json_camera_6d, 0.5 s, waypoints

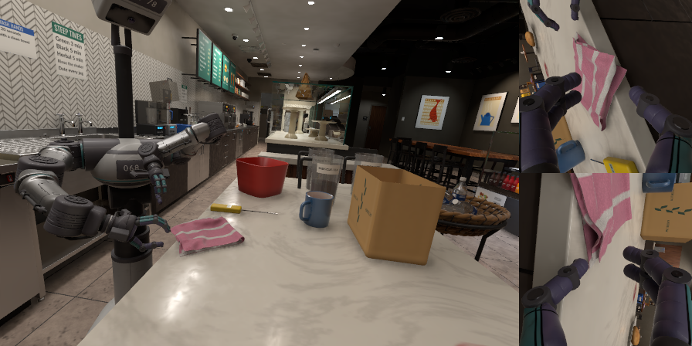R -214 139 523, 82 35 45, 42 -91 -6, 26, tips 0 -19 96, 8 18 97, -8 18 97. L -280 66 674, 41 73 -54, -37 68 64, 35, tips 0 23 96, 8 -23 97, -8 -23 97. Camera 1176, 8 -97 -22
{"right": {"position": [-0.214, 0.139, 0.523], "rotation": [-0.392, -0.234, 0.890, 0.415, -0.908, -0.056], "gripper": 0.026, "thumb": [0.000, -0.019, 0.096], "index": [0.008, 0.018, 0.097], "middle": [-0.008, 0.018, 0.097]}, "left": {"position": [-0.280, 0.066, 0.674], "rotation": [-0.835, 0.060, -0.547, -0.369, 0.676, 0.638], "gripper": 0.035, "thumb": [0.000, 0.023, 0.096], "index": [0.008, -0.023, 0.097], "middle": [-0.008, -0.023, 0.097]}}

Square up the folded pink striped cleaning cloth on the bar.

{"right": {"position": [-0.194, 0.132, 0.519], "rotation": [-0.248, -0.310, 0.918, 0.490, -0.858, -0.157], "gripper": 0.029, "thumb": [0.000, -0.020, 0.096], "index": [0.008, 0.020, 0.097], "middle": [-0.008, 0.020, 0.097]}, "left": {"position": [-0.271, 0.098, 0.660], "rotation": [-0.813, 0.071, -0.578, -0.370, 0.703, 0.607], "gripper": 0.036, "thumb": [0.000, 0.024, 0.096], "index": [0.008, -0.023, 0.097], "middle": [-0.008, -0.023, 0.097]}}
